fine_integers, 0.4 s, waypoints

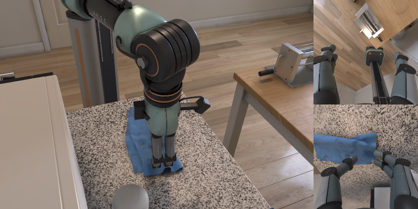R 434 -571 58, -8 12 -99, 57 -81 -14, 36, tips 0 -27 145, 12 26 146, -12 26 146. L 656 236 292, 0 0 -100, 0 -100 0, 126, tips 0 75 145, 12 -74 147, -12 -74 147. Camera 580 -924 474, -31 72 -63, 91 41 2
43436,-57067,5823,-28653,-9024,659,3577,0,-2708,14522,1152,2591,14635,-1151,2566,14625,65621,23602,29168,-31396,-4,36,12610,0,7515,14544,1152,-7410,14652,-1152,-7410,14652

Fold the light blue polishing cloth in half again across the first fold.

38368,-49836,6810,-30203,-8626,27,3810,0,-2860,14518,1151,2727,14629,-1152,2690,14620,65651,23634,29128,-31404,-2,18,12610,0,7516,14543,1152,-7410,14652,-1152,-7410,14652
